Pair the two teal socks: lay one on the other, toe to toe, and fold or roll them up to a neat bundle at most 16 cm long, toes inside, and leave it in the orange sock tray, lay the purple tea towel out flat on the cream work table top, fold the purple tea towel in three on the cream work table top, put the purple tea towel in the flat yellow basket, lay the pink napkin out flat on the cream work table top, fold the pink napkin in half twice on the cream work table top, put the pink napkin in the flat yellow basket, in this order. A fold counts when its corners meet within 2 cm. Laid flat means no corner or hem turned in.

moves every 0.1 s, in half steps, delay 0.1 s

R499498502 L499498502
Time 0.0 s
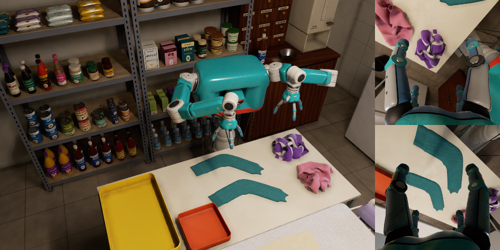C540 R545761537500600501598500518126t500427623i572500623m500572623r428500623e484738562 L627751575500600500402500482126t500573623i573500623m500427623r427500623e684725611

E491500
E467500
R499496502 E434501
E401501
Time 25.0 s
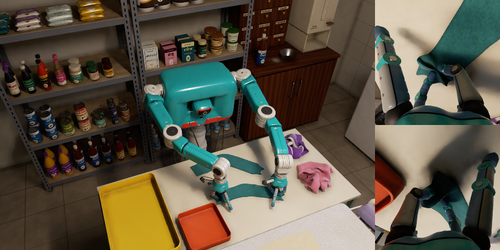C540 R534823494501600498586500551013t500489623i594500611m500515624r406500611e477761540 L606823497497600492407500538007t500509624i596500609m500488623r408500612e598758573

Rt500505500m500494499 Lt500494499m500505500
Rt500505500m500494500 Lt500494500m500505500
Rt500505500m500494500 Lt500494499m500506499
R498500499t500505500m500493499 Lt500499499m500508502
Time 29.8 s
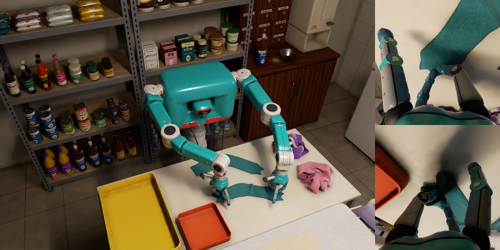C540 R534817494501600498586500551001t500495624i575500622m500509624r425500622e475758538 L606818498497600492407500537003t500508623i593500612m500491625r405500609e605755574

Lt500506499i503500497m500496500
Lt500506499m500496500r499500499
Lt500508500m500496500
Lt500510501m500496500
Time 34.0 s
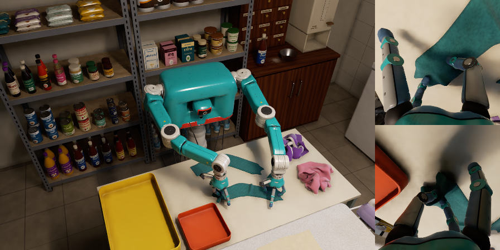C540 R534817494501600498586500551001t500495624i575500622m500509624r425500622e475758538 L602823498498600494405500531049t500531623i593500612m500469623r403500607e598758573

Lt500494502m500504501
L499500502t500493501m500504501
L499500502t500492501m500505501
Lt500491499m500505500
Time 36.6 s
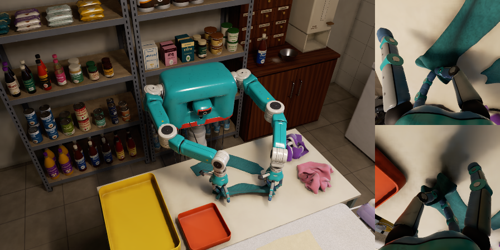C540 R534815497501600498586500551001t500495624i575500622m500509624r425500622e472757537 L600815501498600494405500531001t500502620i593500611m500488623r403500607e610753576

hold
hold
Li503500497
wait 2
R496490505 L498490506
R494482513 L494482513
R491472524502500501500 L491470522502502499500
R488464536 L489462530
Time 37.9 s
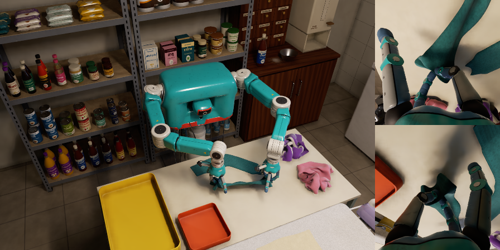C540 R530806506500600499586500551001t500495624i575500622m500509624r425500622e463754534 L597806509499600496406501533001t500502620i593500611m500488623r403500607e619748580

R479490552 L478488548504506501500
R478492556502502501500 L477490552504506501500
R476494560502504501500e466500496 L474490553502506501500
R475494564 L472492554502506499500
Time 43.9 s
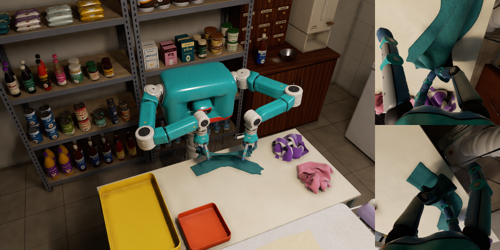C540 R514800557500600501589500546001t500495624i575500622m500509624r425500622e447755532 L578800556500600500410501544001t500502620i593500611m500488623r403500607e638742597

R508492531 L502494536
R504496522 L502496523
hold
hold
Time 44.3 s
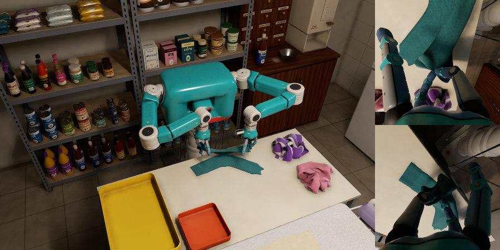C540 R515799562499600501589500546001t500495624i575500622m500509624r425500622e450755532 L578799562500600500410500544001t500502620i593500611m500488623r403500607e640741599

hold
hold
hold
hold
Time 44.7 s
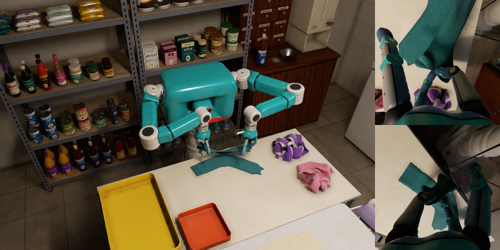C540 R515799562499600501589500546001t500495624i575500622m500509624r425500622e450755532 L578799562500600500410500544001t500502620i593500611m500488623r403500607e640741599

hold
hold
hold
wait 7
R500502500 L500502500
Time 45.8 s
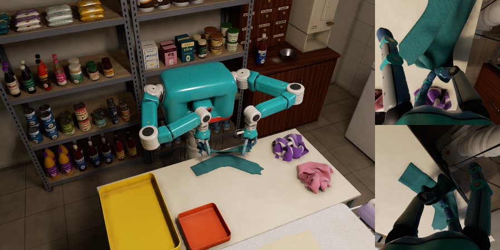C540 R515799562499600501589500546001t500495624i575500622m500509624r425500622e450755532 L578799562500600500410500544001t500502620i593500611m500488623r403500607e640741599

R501508498 L499508498
R499514496 L500514494
R500520494 L500518492
R498522491 L501522490
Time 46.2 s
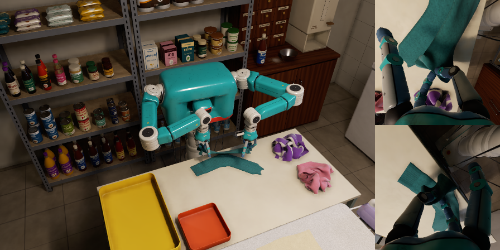C540 R515802561499600501589500546001t500495624i575500622m500509624r425500622e449757532 L578802561500600500410500544001t500502620i593500611m500488623r403500607e640743599

R499520489 L501522488
R499520487 L502520486
R503520484 L501520484
R503518482 L501518482
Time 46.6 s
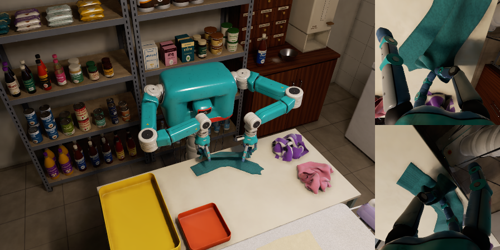C540 R515807558499600501589500546001t500495624i575500622m500509624r425500622e448760533 L579808558500600500410500544001t500502620i594500611m500488623r403500607e639746597

R505518483 L501518482
R503518482 L502516480
R502518480 L502514480
R502516478 L502514480
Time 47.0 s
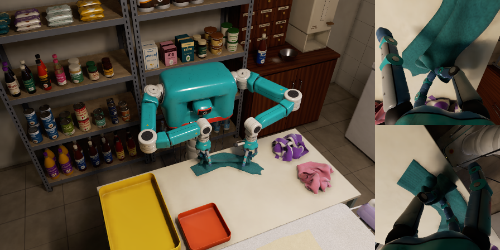C540 R516812554499600501589500546001t500495624i575500622m500509624r425500622e447762533 L579812553500600500410500544001t500502620i594500611m500488623r403500607e637749595

R504514480498500499500 L500516479
R503514482 L502516480
R503516482 L501516482
R503516484 L501516482
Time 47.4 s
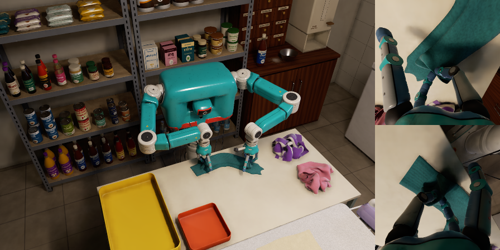C540 R517817549499600500589500546001t500495624i575500622m500509624r425500622e446764534 L580817548500600500410500544001t500502620i594500611m500488623r403500607e635752593

R502514486 L501512484
R501508488 L501506488
R500504492 L502504492
L501500496i503500497
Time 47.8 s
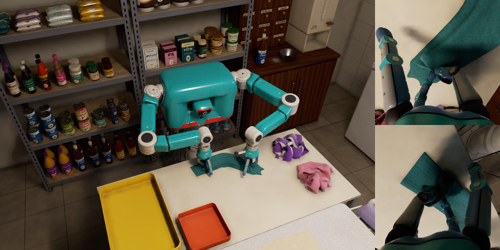C540 R517819546499600501589500546001t500495624i575500622m500509624r425500622e446765534 L580819545500600500410500544001t500502620i594500611m500488623r403500607e634754592

hold
hold
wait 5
R500498500 L500498500
R501500498 L499502498
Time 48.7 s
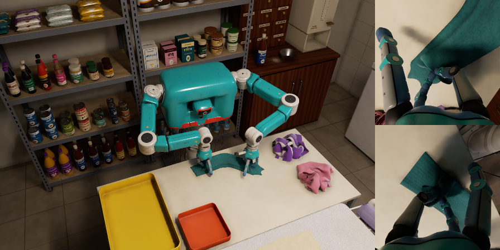C540 R517820546500600500589500546001t500495624i575500622m500509624r425500622e446765534 L580820545500600500410500544001t500502620i594500611m500488623r403500607e633754592

R501502496 L499504496
R499504496 L499504496
R499504498 L499504496
R500502500 L501502498
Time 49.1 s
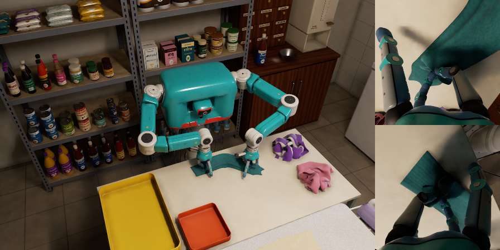C540 R517821545500600500589500546001t500495624i575500622m500509624r425500622e446766534 L580821543500600500410500544001t500502620i594500611m500488623r403500607e632755591

R500500500 L500500500
hold
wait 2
Rt500515490i502500499r498500499
Rt500495500i510500495r490500495
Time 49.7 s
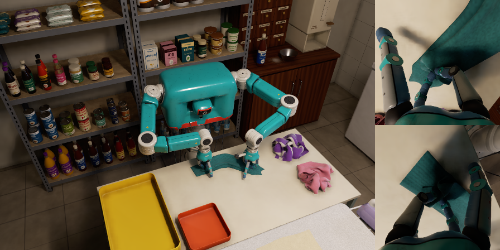C540 R517822544500600500589500546001t500495624i576500622m500509624r424500622e446766534 L580822543500600500410500544001t500502620i594500611m500488623r403500607e632755591

hold
Rt500496498i510500494r490500494
Rt500496498i509500494r491500494
Rt500495498i508500494r492500494
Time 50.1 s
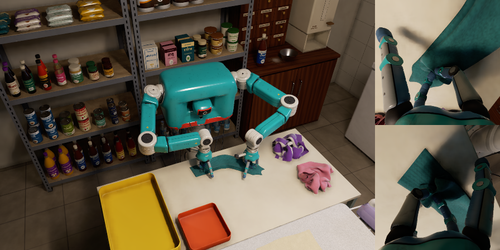C540 R517822544500600500589500546000t500482626i588500615m500492614r412500615e446766534 L580822543500600500410500544001t500502620i594500611m500488623r403500607e632755591

Rt500492500i508500494r492500494
Rt500490500i506500494r494500494
Rt500489501i506500495r494500495
Rt500488500i504500496
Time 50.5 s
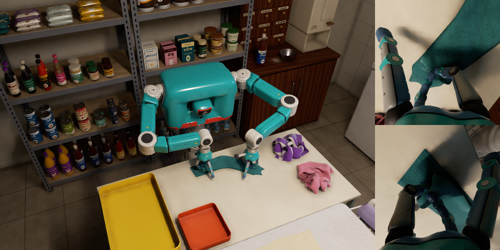C540 R517822544500600500589500546000t500472625i595500609m500483606r405500609e446766534 L580822543500600500410500544001t500502620i594500611m500488623r403500607e632755591

Rt500488500
Rt500488500i502500498r499500499
Rt500489499r498500498
Rt500491498i503500497r497500497 Lm500496500
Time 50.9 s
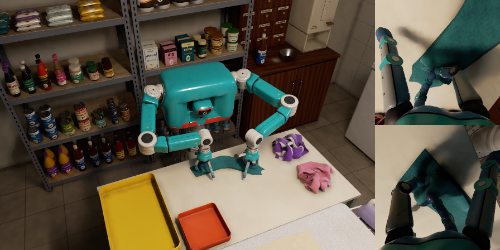C540 R517822544500600500589500546012t500456625i598500607m500482605r401500606e446766534 L580822543500600500410500544001t500502620i594500611m500488623r403500607e632755591

Rt500493498i503500497
Rt500494498 Lm500493502
Rt500496498i501500499 Lm500492502
L499496502m500492502
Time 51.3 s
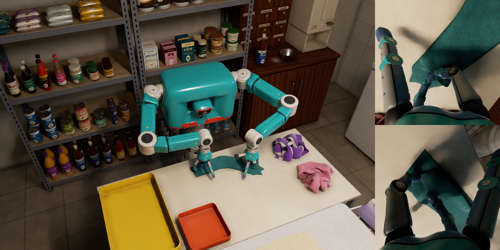C540 R517822544500600500589500546020t500449623i601500604m500482605r399500603e446766534 L580822543500600500410500544004t500499618i594500611m500482624r403500607e632755591

Lm500493501
Rt500500499 Li503500497m500493501
Rt500501499 Lm500493501
Lm500493501
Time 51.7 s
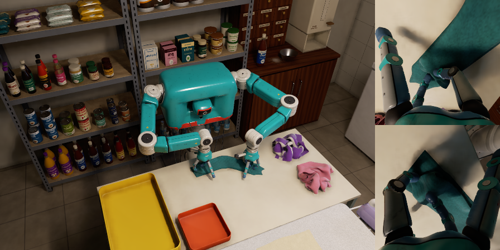C540 R517822544500600500589500546021t500448622i601500604m500482605r399500603e446766534 L580822543500600500410500544011t500498618i594500610m500473625r403500607e632755591

Rt500502499 Lm500493500
Lm500493500
Rt500502499 Lm500493500
Rt500502499 Lm500493500
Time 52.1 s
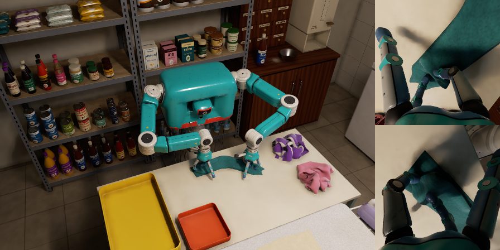C540 R517822544500600500589500546018t500450620i601500604m500482605r399500603e446766534 L580822543500600500410500544020t500498618i594500610m500465626r403500607e632755591

R499492502 L499492502m500493500
R499484502t500501500 L499484502m500493500
R499474502 L499476502m500493499
R500470500 L499472502m500493499
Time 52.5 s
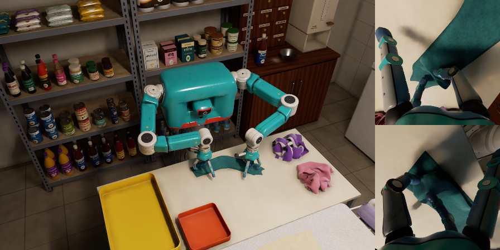C540 R517820545499600501589500546017t500452620i601500604m500482605r399500603e446765534 L580820543500600500410500544027t500498618i594500610m500458626r403500607e633754591

R500470500 L499472502m500493499
R500474500 L500474500m500493499
R499480502 L502480501m500493499
R499488502 L502488501m500493498
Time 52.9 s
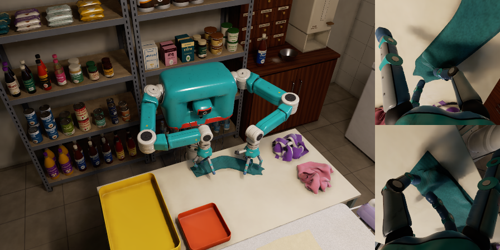C540 R517814544500600500589500546017t500452620i601500604m500482605r399500603e446762533 L580815543500600500410500544035t500498618i594500610m500450625r403500607e633752591

L499494502
Lm500497499
hold
R496490501t500490503i496500504m500521513r505500505 L506488502500502500500t500518505m500524500r501500501
R483474495t500496503m500550518 L520470502500508500500t500532505
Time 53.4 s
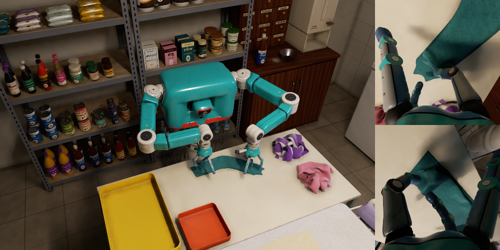C540 R517814544500600500589500546017t500452620i601500604m500482605r399500603e446762533 L580814543500600500410500544040t500498618i594500610m500444623r403500607e633751591

R470454489t500497502 L535450502500512500500
R459440484t500500501i498500502m500532507 L548434501500516500500t500517501
R455432483 L555424503500518500500
R453428482t500501499 L558422502500518500500
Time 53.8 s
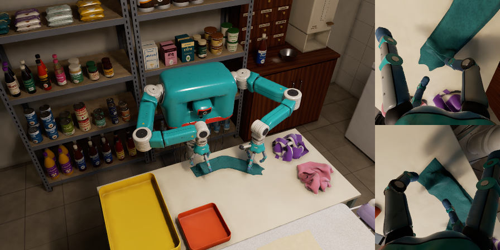C540 R512805542500600500589500546067t500446624i597500608m500526623r403500608e440757533 L587805543500600500414500551048t500529623i594500610m500467623r404500608e637746595

R457432483t500509499e458454502 L555428503500516500500
R464446488t500514500 L546440505500514500500
R474462495t500513500 L532458503500510500500
R488480499t500512500 L516476503
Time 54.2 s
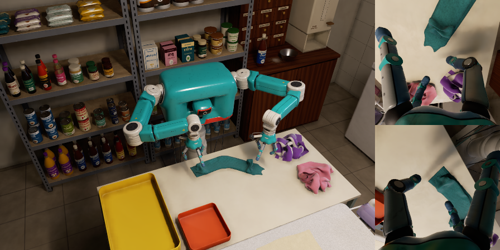C540 R502792538500600500589500546064t500454623i596500609m500532623r403500608e431748533 L599790543500600500421500561050t500531623i594500610m500468623r404500608e642738602

R496492499t500501500m500498500
Rt500505499i499500501m500490498r503500502
Rt500505500i500500499m500501500r501500500
R507504504t500506499i499500500m500496499r500500501 L492506500500498500500t500495500i502500498m500505500
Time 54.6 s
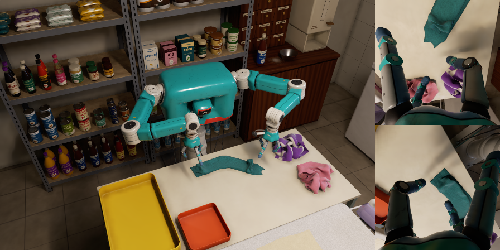C540 R501790538500600500589500546053t500462623i596500609m500529623r404500609e429747533 L601788543500600500422500563050t500531623i594500610m500468623r404500608e642737603

R524522511t500504500i501500499m500500501r498500499 L478528498500490500500
R539542517t500504500i502500498 L463550498500482500500t500498499m500502499
R548554520t500504501 L451564496500478500500t500493498i501500499m500510497r501500501
R552556521t500504500 L448566500500478500500t500499500i503500497m500501500r500500501
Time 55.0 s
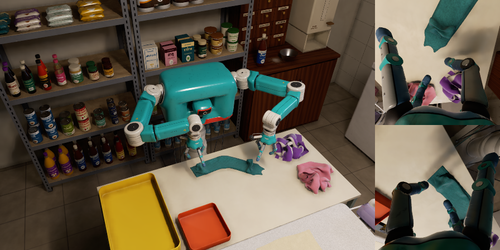C540 R507797540499600500589500546044t500470623i594500611m500527623r403500608e437752532 L595796543500600500417500555041t500527623i594500611m500472623r404500608e640742598

R548552520t500505498i502500498m500490497r501500501 L454556499500480500500t500501501m500500501
R534538518t500501500i503500497m500499500 L466542501500484500500
R516518511 L484520499
Rt500499501m500504501
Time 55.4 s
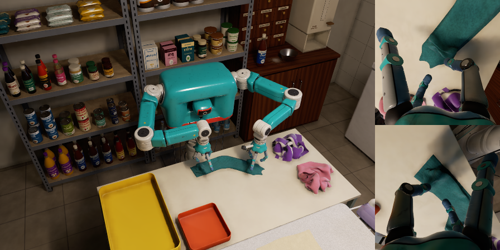C540 R515806543499600501589500546035t500474622i593500611m500522622r404500609e444757532 L587807542500600500410500545039t500526623i593500611m500474623r404500608e637747594

Rr500500499
hold
Rm500501500r499500499 L497498503
Rr498500498 L492500506e500494500
